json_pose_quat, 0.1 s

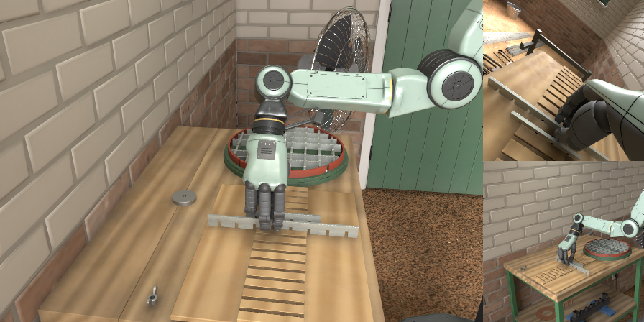R 600 26 28, 1 0 -100, 32 95 0, 8, tips 19 43 149, 30 69 150, 8 70 150, -13 49 80. Base. Camera 776 733 514, -14 -88 -44, -99 16 -1
{"arm": {"position": [0.600, 0.026, 0.028], "rotation": [0.003, 0.160, 0.987, 0.000], "gripper": 0.008, "thumb": [0.019, 0.043, 0.149], "index": [0.030, 0.069, 0.150], "middle": [0.008, 0.070, 0.150], "ring": [-0.013, 0.049, 0.080]}, "base": [0.000, 0.000, 0.000]}

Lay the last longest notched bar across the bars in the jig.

{"arm": {"position": [0.600, 0.025, 0.028], "gripper": 0.000, "thumb": [0.020, 0.051, 0.146], "index": [0.030, 0.064, 0.148], "middle": [0.008, 0.066, 0.148], "ring": [-0.013, 0.049, 0.078]}}
